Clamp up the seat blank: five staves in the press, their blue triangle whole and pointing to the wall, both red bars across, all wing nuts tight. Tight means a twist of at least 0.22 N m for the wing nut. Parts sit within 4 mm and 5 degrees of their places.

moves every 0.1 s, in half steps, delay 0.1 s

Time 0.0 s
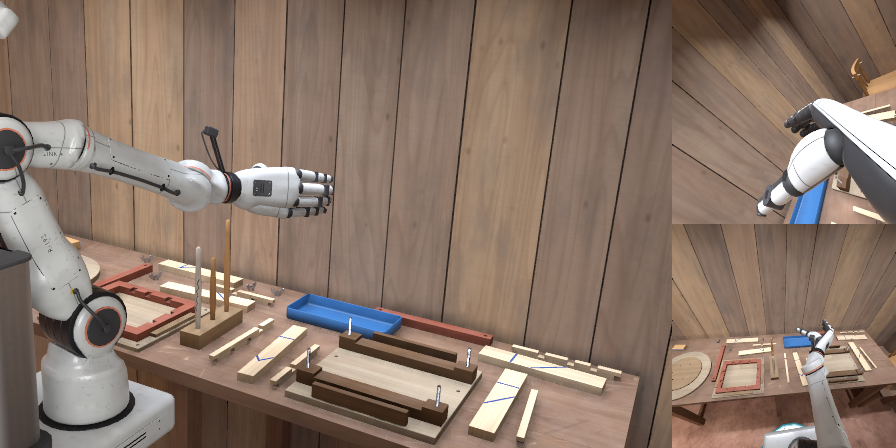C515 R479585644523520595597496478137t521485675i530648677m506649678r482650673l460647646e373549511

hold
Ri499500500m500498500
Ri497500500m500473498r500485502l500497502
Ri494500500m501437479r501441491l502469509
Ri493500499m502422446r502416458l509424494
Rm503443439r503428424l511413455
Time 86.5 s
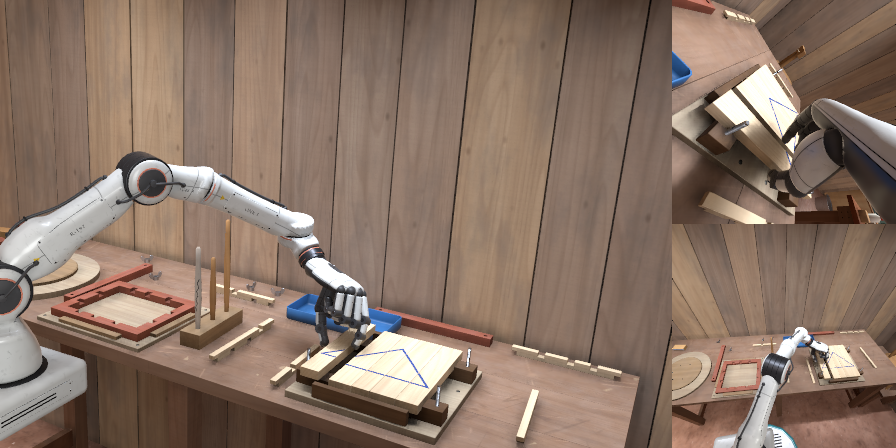C515 R512675630500591458588481457037t521526676i521607677m508562604r486556590l470554581e403582612

R529500482r500500503
R528500484l500501502
R518504489t500501500r500501502l500501502
R506508494
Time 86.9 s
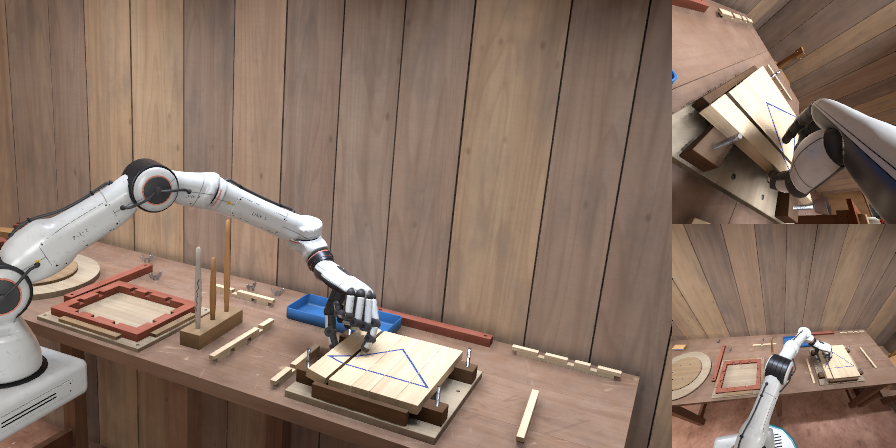C515 R519676627499591458588481457038t521526676i521607677m509562605r486556593l470555584e406586611

R501504498
Rt500502501i500499501
hold
Rt501503500
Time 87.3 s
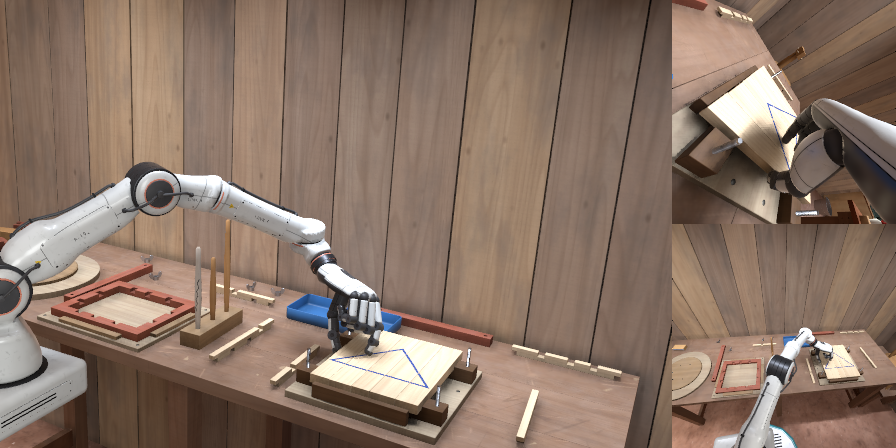C515 R519677626499591458588481457038t521525677i521607678m509562605r486557594l469556585e406587611

R496494499i501497500
R494474500t500502499i500494499
R492448504i500494500
R492434504i500495500
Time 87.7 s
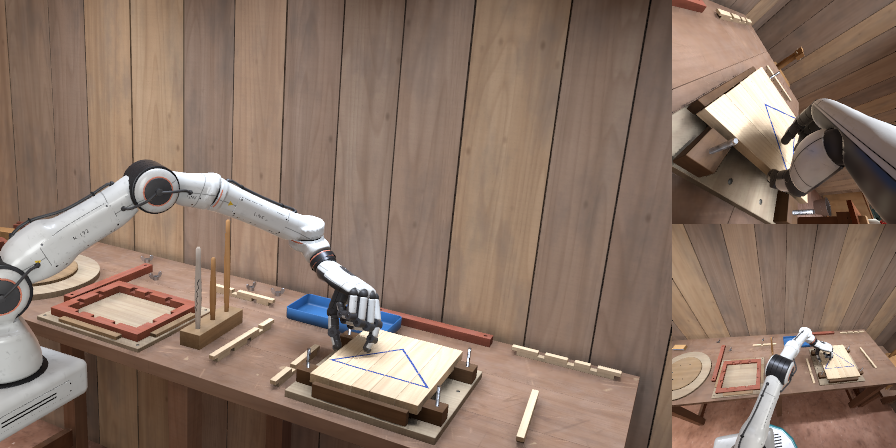C515 R519674626500591458588480457034t521527677i522603678m509562605r486557594l469556585e406585611

R491432508i500496500
R478434529503500499500t500503500
R461440553504500499500t501513498i501488497m500500498r500500497l501500498
R447456569504500499500t501504500i500497500m500500501r499500500l501500500
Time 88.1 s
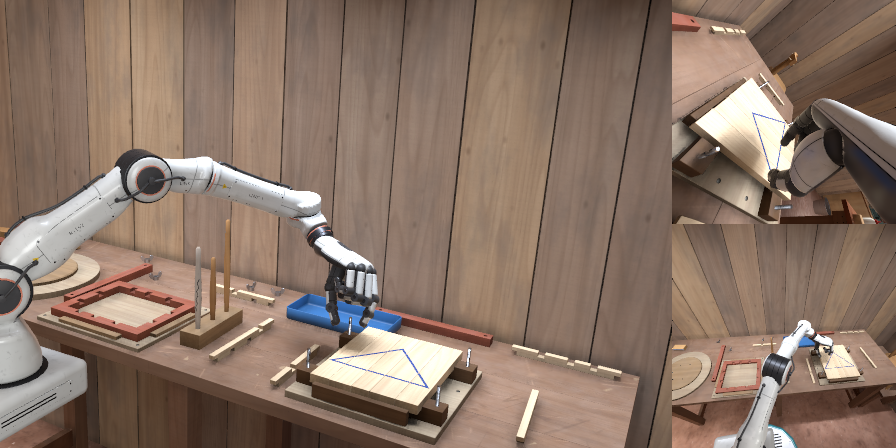C515 R516660631500591460588481457031t521529676i522599678m509562605r486557594l469556585e402580611

R441474580506500500500t500503500r500500501
R436492583506498500500t500498501r500500501l500500501
R435500587509498499500t501512498i501488497m500500498r500501498l500500498
R435504589509500499500t500501500i499500500m500501500r500501500l500500501
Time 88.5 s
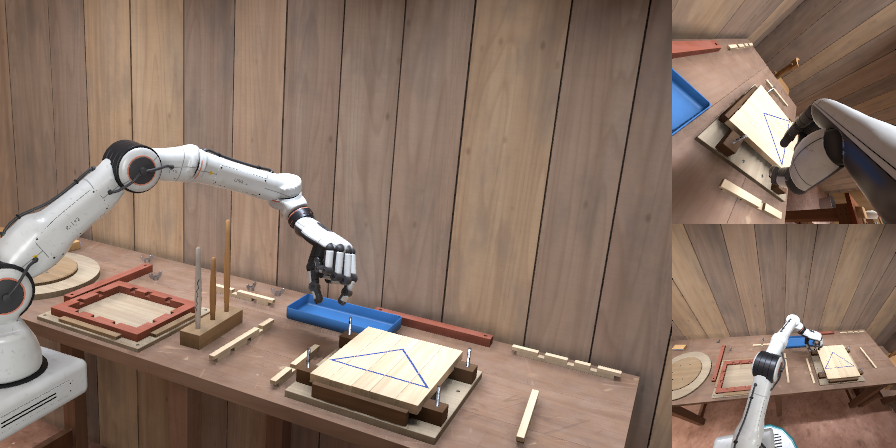C515 R501655652502594465588482457021t522536676i522595678m509561605r486557593l470556584e393576617

R437508587508500500500t500504499i500496499r500500499l501500500
R437510587508500500500t499495502i499507502m500500502r500500501l500500501
R435510587510500501500m500500501
R436508585510498501500
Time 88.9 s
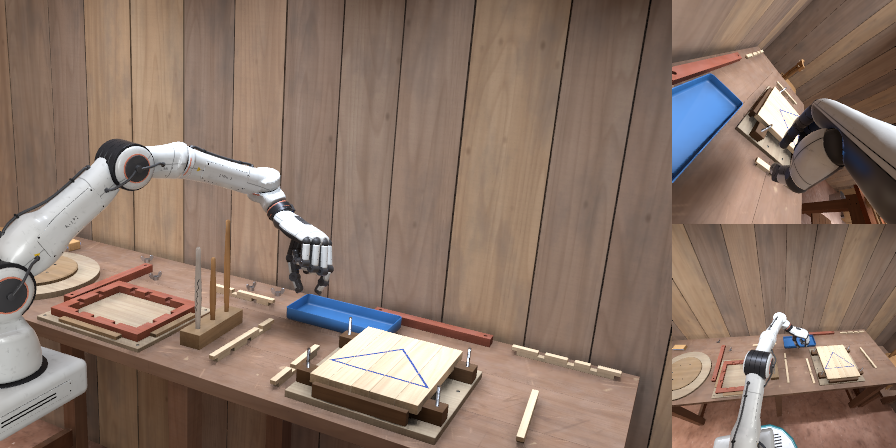C515 R489657669503595470588483456020t522537676i522595678m509562605r486557593l470555584e389577622

R438508585511498499500
R439510582511500499500
R438510583511500499500
R439506582511498499500
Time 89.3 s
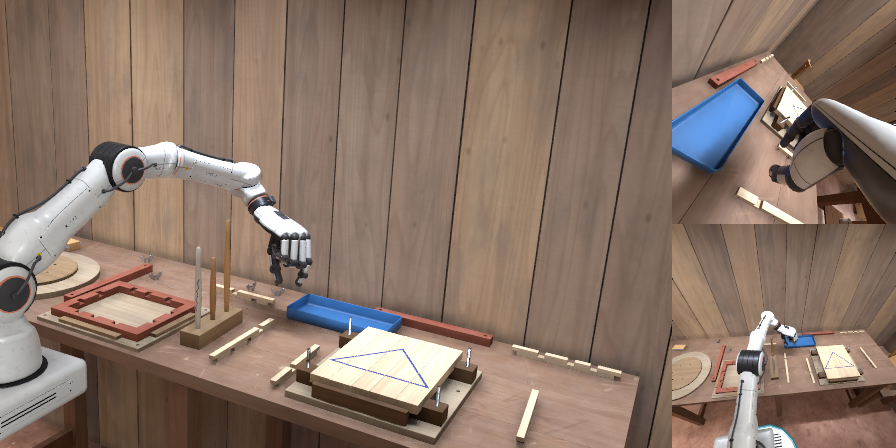C515 R475660689504597477588486455023t521535677i522597678m509562606r486557593l469555584e383580629

R436504583511498499500
R429506580513498500500
R422512574513498500500
R418510567511498499500
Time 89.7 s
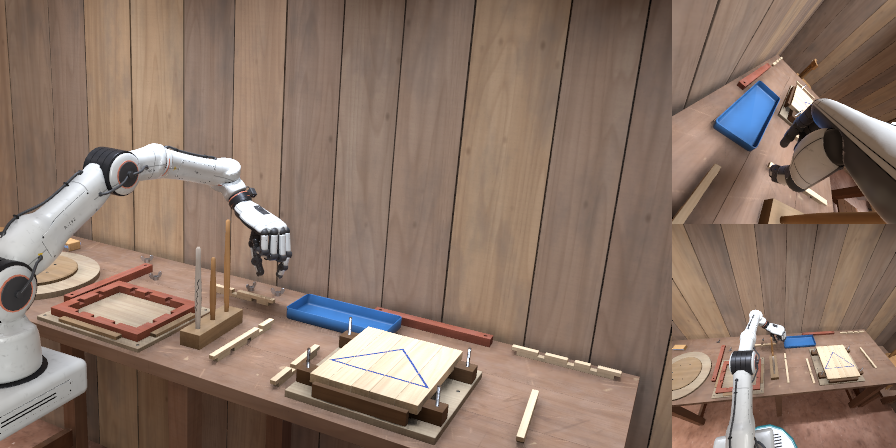C515 R460662707505599485589488455023t521536677i522597678m509562606r486557593l469555584e378584636

R416508560511498499500
R412508554513500500500
R407508549511500499500
R403508543510498501500
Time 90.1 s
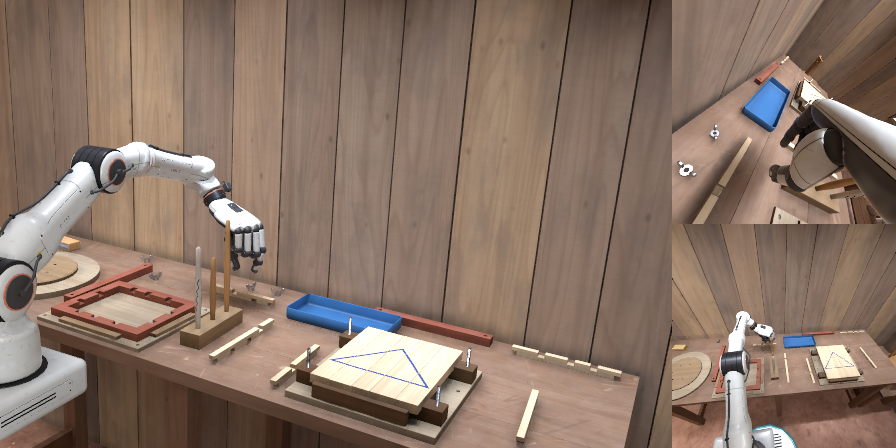C515 R441664721507600493589491455023t521536677i522597678m509562606r486557593l469555584e369584640

R403508537510498501500
R401508528511498499500
R398510525511498499500
R399506521510500501500
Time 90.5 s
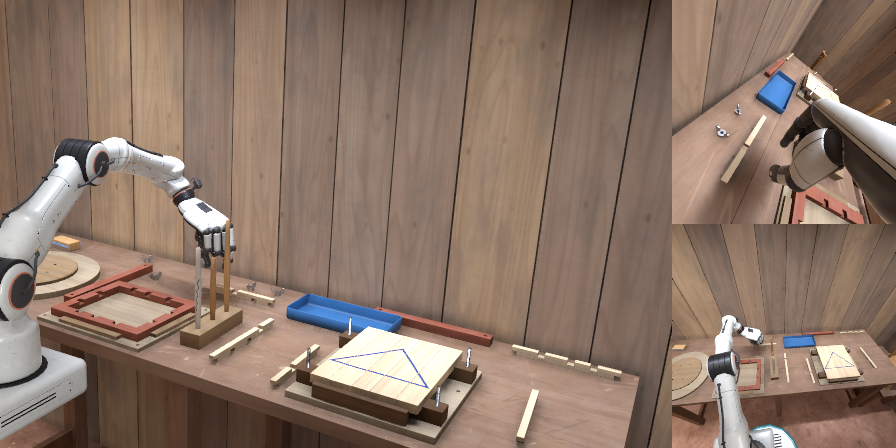C515 R416667730508600502589493456023t521536677i522597678m509562606r486557593l469555584e357580641

R397504520510500501500
R395504522510498501500
R395508522508498500500
R396510524509498499500
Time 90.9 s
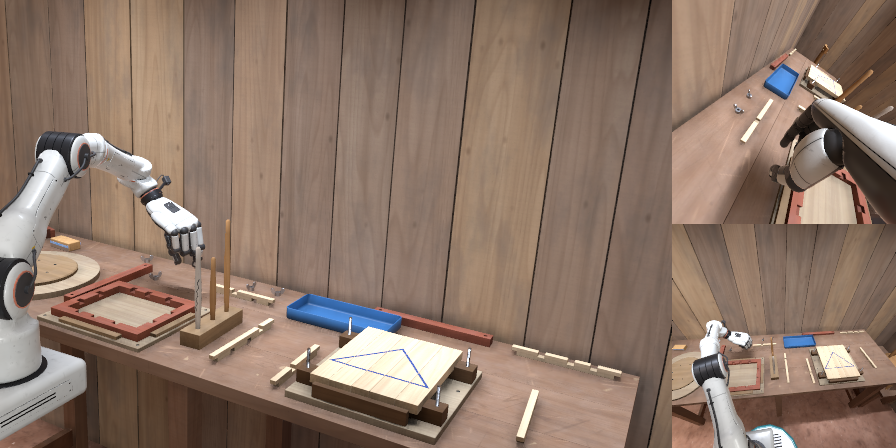C515 R396668735509599509590496456023t521536677i522597678m509562606r486557593l469555584e349577641

R400508525508498500500
R397508527508498500500
R395510528508500500500
R393512527508500500500
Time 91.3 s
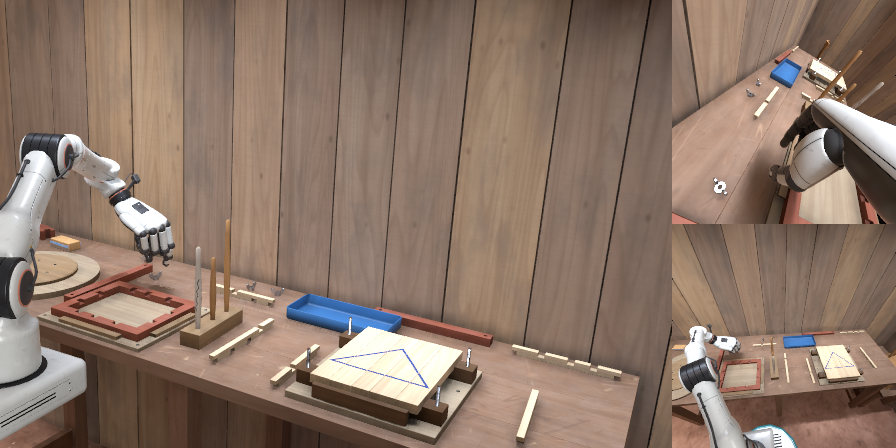C515 R372671741510598515590497457023t521536677i522597678m509562606r486557593l469555584e339579642

R397510527508498500500
R400510525508498500500
R407514523506498500500
R431528514504498501500
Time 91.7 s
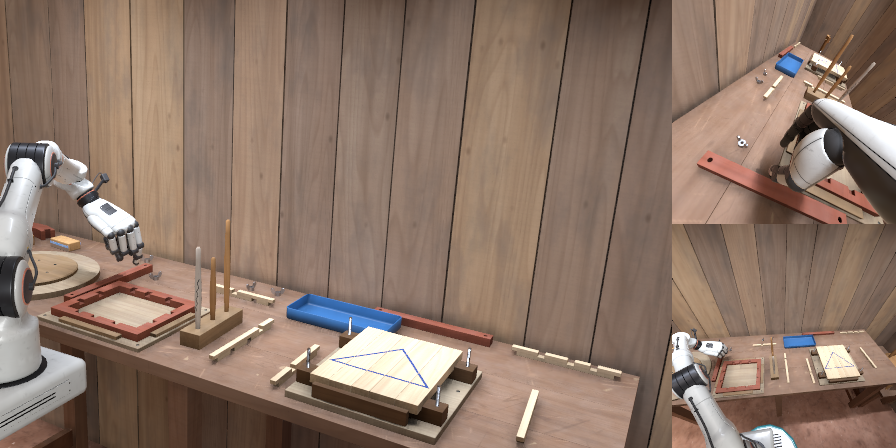C515 R349673748511597520590499457023t521536677i522597678m509562606r486557593l469555584e329585645

R456536507
R480524502
R494506498
hold
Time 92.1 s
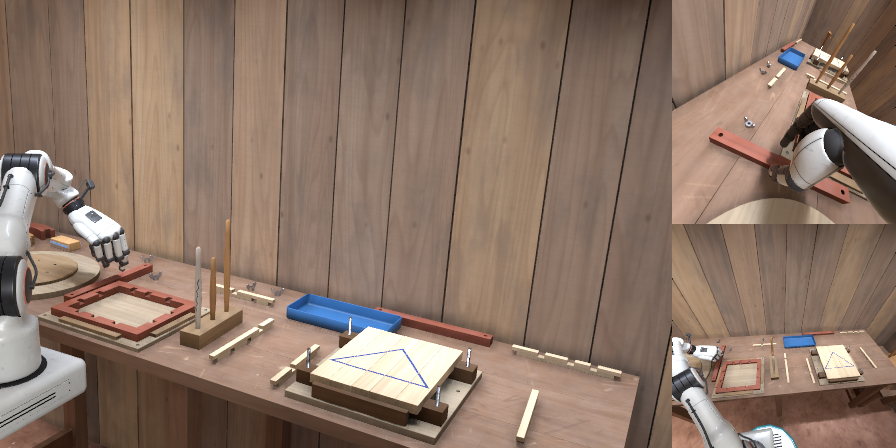C515 R340680749511597521590499457023t521536677i522597678m509562606r486557593l469555584e323592648

hold
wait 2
R503498497
R506498495
hold
